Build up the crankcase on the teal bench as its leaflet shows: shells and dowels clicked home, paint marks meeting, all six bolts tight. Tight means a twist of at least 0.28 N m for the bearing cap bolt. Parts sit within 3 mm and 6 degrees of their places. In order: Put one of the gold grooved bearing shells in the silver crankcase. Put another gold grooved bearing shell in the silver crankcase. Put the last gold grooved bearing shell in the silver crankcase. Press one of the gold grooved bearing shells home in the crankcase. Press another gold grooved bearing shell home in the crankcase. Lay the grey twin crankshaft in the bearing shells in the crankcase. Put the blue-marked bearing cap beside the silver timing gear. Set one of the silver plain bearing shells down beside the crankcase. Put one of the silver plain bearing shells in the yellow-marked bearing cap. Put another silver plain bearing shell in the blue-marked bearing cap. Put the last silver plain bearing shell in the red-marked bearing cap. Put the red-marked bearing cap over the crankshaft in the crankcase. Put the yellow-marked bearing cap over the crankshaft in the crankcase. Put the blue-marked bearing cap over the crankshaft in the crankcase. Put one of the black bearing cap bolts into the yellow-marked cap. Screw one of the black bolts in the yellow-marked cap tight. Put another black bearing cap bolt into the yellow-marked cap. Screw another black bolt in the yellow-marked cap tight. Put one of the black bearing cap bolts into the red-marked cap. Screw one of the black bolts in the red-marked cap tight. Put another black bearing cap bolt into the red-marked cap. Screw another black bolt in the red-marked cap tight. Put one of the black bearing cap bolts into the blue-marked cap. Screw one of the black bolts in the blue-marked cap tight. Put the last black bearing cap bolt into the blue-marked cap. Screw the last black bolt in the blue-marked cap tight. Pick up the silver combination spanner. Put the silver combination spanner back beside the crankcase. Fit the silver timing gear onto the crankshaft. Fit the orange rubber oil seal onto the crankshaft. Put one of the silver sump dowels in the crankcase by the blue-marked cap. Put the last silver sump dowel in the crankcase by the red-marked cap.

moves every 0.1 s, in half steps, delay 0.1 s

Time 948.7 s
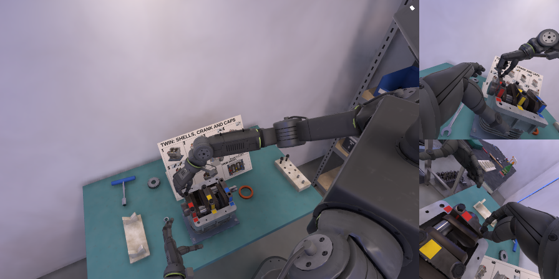C546 R464687362500600500415500447000t508531605i519550606m506537559r492535552l482534547e556633384 L468687324550535579578520441081t512525595i518396595m503396596r490396593l476399575e473618234

Rt507508497i496489496
Rt507509497
hold
Rt503500500i499499500
Rt502497500i499501500
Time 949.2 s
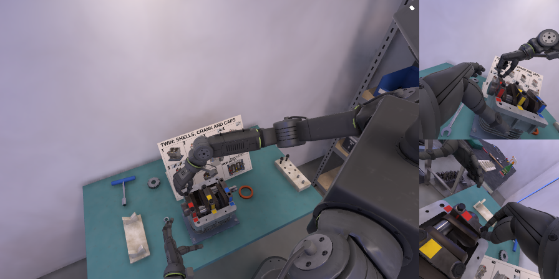C546 R464687362500600500415500447002t514529605i514551606m506537559r492535552l482534547e556633384 L468687324550535579578520441081t512525595i518396595m503396596r490396593l476399575e473618234

Rt502495499i499503499
Rt499496499i500503499
Rt494498499i504501499
Rt490501500i509499500
Rt489504500i510496500
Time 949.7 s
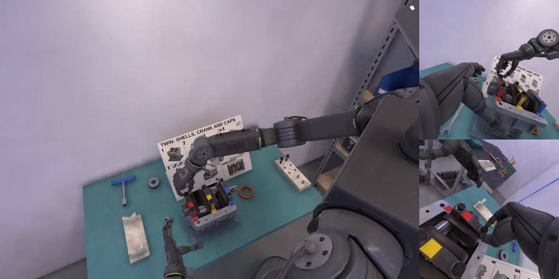C546 R464687362500600500415500447008t511525604i515554605m506537559r492535552l482534547e556633384 L468687324550535579578520441081t512525595i518396595m503396596r490396593l476399575e473618234

Rt493506500i507495500
Rt500508500i501493499
Rt506510499i496490498
Rt508510499i494488497
Rt508505499i495491497
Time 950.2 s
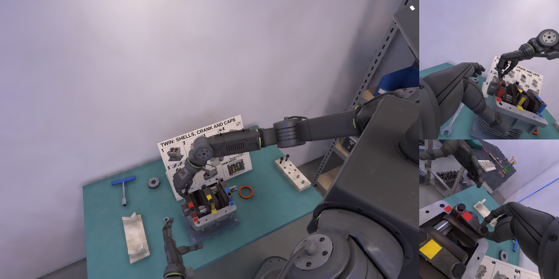C546 R464687362500600500415500447000t505533604i523549606m506537559r492535552l482534547e556633384 L468687324550535579578520441081t512525595i518396595m503396596r490396593l476399575e473618234

Rt508505499
Rt508506498
Ri496490496
Rt507507497
Rt507508497i496489496
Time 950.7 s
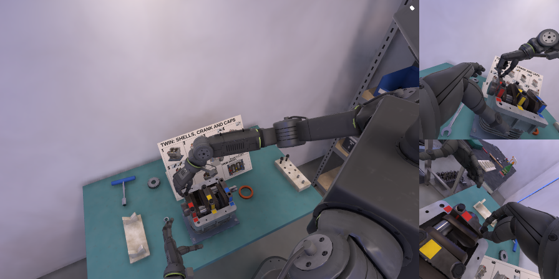C546 R464687362500600500415500447000t509531605i519551606m506537559r492535552l482534547e556633384 L468687324550535579578520441081t512525595i518396595m503396596r490396593l476399575e473618234

Rt507509497i497489496
hold
hold
Rt502499500i499500500
Rt501496500i499503500
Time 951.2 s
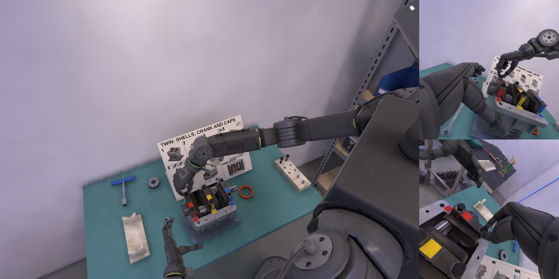C546 R464687362500600500415500447002t514529605i513551606m506537559r492535552l482534547e556633384 L468687324550535579578520441081t512525595i518396595m503396596r490396593l476399575e473618234

Rt501495499i500503499
Rt497497499i503502499
Rt492499500i507500500
Rt489503500i510497500
Rt490505500i508496500
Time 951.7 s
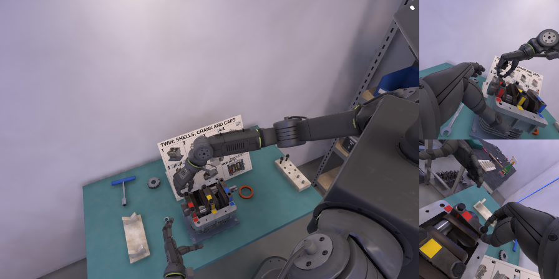C546 R464687362500600500415500447008t509525604i518554605m506537559r492535552l482534547e556633384 L468687324550535579578520441081t512525595i518396595m503396596r490396593l476399575e473618234

Rt497507500i503494500
Rt504509499i498491498
Rt508511498i495488497
Rt509507499i495490497
hold
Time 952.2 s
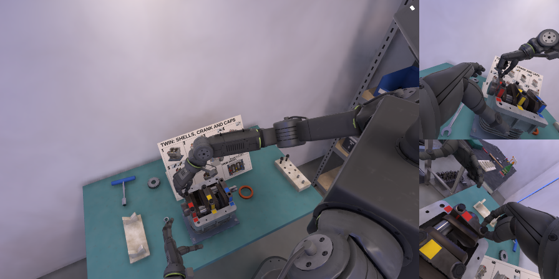C546 R464687362500600500415500447000t506533604i523549606m506537559r492535552l482534547e556633384 L468687324550535579578520441081t512525595i518396595m503396596r490396593l476399575e473618234

Ri496491497
Rt508506498i496491496
Rt508507497i496490496
Ri496490496
Rt507509497i496489496
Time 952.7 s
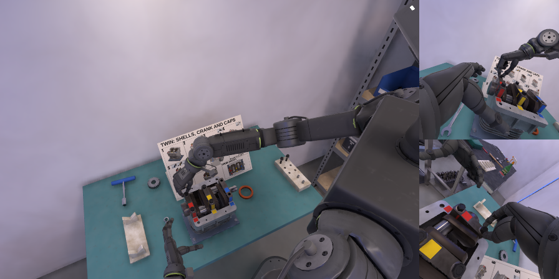C546 R464687362500600500415500447000t509531605i519551606m506537559r492535552l482534547e556633384 L468687324550535579578520441081t512525595i518396595m503396596r490396593l476399575e473618234

Rt507509497
Rt506510496
Rt502499500i499499500
Rt501497500i499502500
Rt501495500i499504500
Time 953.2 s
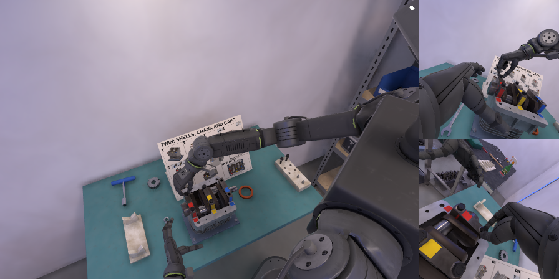C546 R464687362500600500415500447004t514528605i513552606m506537559r492535552l482534547e556633384 L468687324550535579578520441081t512525595i518396595m503396596r490396593l476399575e473618234

Rt499497499i501503499
Rt494498499i505501499
Rt490502500i509498500
Rt489504500i510496500
Rt494506500i506494500
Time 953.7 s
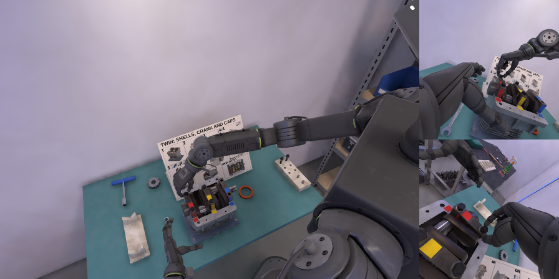C546 R464687362500600500415500447007t507526604i520554606m506537559r492535552l482534547e556633384 L468687324550535579578520441081t512525595i518396595m503396596r490396593l476399575e473618234

Rt501508500i500492499
Rt507510499i495489498
Rt508510498i494488496
Rt508505499i496491497
R504500502t508505499i496491497
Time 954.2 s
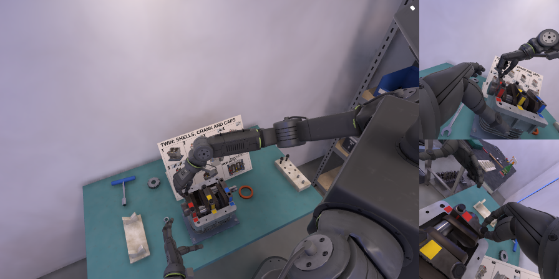C546 R464687362500600500415500447000t506533604i521549606m506537559r492535552l482534547e556633384 L468687324550535579578520441081t512525595i518396595m503396596r490396593l476399575e473618234

Rt508506498
Rt508507498i496491496
Rt508508497i496490496
Ri496489496
Ri497489496
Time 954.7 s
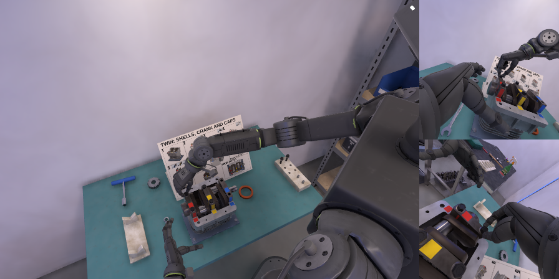C546 R464687362500600500415500447001t510531605i517551606m506537559r492535552l482534547e556633384 L468687324550535579578520441081t512525595i518396595m503396596r490396593l476399575e473618234

Rt506510496
hold
Rt503498500i499501500
Rt502495500i498504500
Rt501495500i499503499
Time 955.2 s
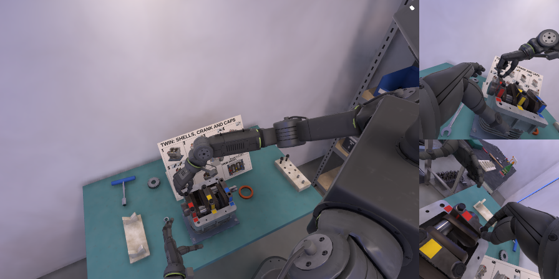C546 R464687362500600500415500447004t514528605i513552606m506537559r492535552l482534547e556633384 L468687324550535579578520441081t512525595i518396595m503396596r490396593l476399575e473618234

Rt496497500i503502499
Rt491500500i508499500
Rt489504500i510497500
Rt492506500i508495500
Rt498507499i502493499
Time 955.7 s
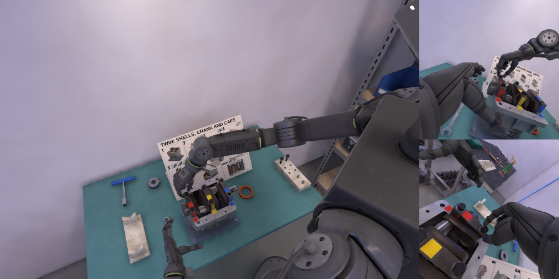C546 R464687362500600500415500447006t505527605i522553606m506537559r492535552l482534547e556633384 L468687324550535579578520441081t512525595i518396595m503396596r490396593l476399575e473618234

Rt505509499i497490498
Rt508510498i494488497
Rt508506499i495491497
hold
Rt508506499i497491497
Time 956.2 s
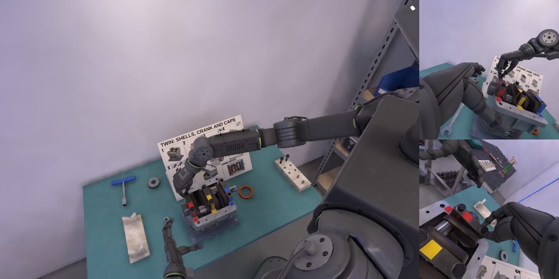C546 R464687362500600500415500447000t506532604i521549606m506537559r492535552l482534547e556633384 L468687324550535579578520441081t512525595i518396595m503396596r490396593l476399575e473618234

Rt508507498i497491497
Rt508507497i496490496
Ri496489496
Rt507509497i496489496
hold
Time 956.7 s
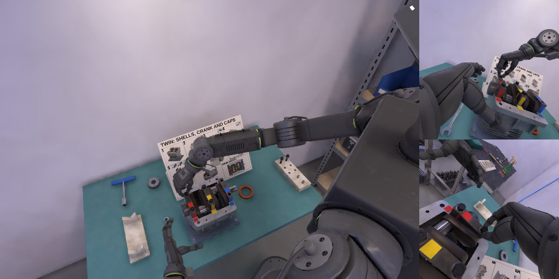C546 R464687362500600500415500447001t511530604i517551606m506537559r492535552l482534547e556633384 L468687324550535579578520441081t512525595i518396595m503396596r490396593l476399575e473618234

Rt505510496
Rt502499500i499500500
Rt502496500i499503500
Rt501495500i499503500
Rt498497499i502502499
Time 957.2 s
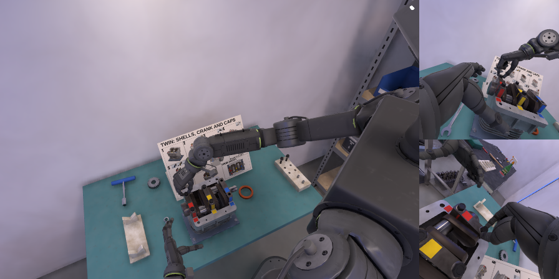C546 R464687362500600500415500447006t515527605i513553606m506537559r492535552l482534547e556633384 L468687324550535579578520441081t512525595i518396595m503396596r490396593l476399575e473618234

Rt493499499i507500499
Rt489503500i510498500
Rt490504500i509496500
Rt495506500i504494499
Rt502508499i498491498
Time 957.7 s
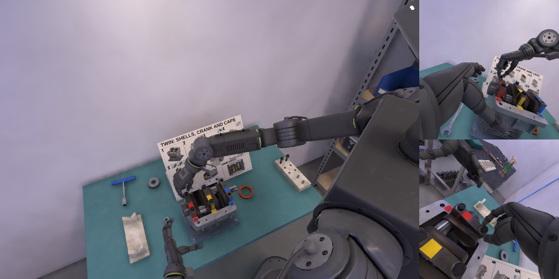C546 R464687362500600500415500447004t504528604i524552606m506537559r492535552l482534547e556633384 L468687324550535579578520441081t512525595i518396595m503396596r490396593l476399575e473618234

Rt507511498i495489497
Rt509507499i495490498
hold
Rt508506499i496492497
Ri496491496
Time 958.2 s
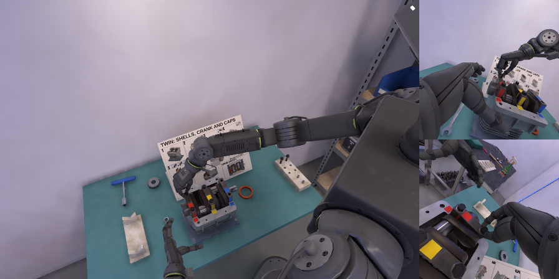C546 R464687362500600500415500447000t507532604i521549606m506537559r492535552l482534547e556633384 L468687324550535579578520441081t512525595i518396595m503396596r490396593l476399575e473618234

Rt508507498i496491496
Rt508507497i496490496
Rt508508497i496489496
hold
hold
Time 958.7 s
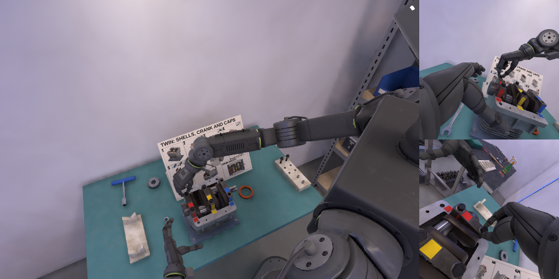C546 R464687362500600500415500447001t511530604i516551606m506537559r492535552l482534547e556633384 L468687324550535579578520441081t512525595i518396595m503396596r490396593l476399575e473618234

Rt502500500i498499500
Rt502497500i499501500
Rt502495499i499503499
Rt500496499
Rt495498500i504501500
